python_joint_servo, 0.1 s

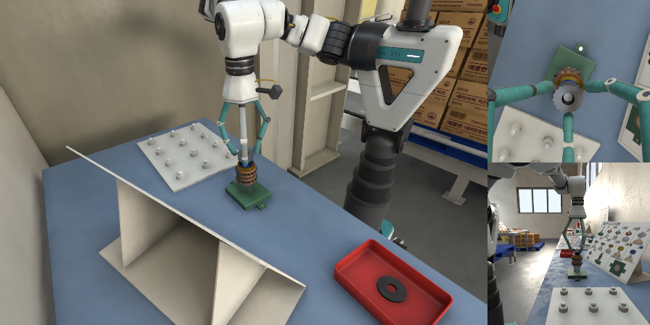R joints 125 49 -106 123 110 -85 85, 507 -171 136, 0 0 -100, 97 -24 0, 46, tips 0 -29 199, 25 15 199, -26 14 200. Torso joints 279. Base. Camera 886 230 490, -56 -60 -57, -71 71 -6
arm.servo_j([2.189, 0.848, -1.856, 2.146, 1.911, -1.489, 1.479])
arm.gripper.move(0.046)
arm.move_thumb(0.000, -0.029, 0.199)
arm.move_index(0.025, 0.015, 0.199)
arm.move_middle(-0.026, 0.014, 0.200)
torso.move(0.279)
base.move(0.000, 0.000, 0.000)

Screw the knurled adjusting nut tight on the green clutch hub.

arm.servo_j([2.131, 0.860, -1.788, 2.144, 1.893, -1.528, 0.791])
arm.gripper.move(0.047)
arm.move_thumb(0.000, -0.030, 0.199)
arm.move_middle(-0.026, 0.015, 0.200)
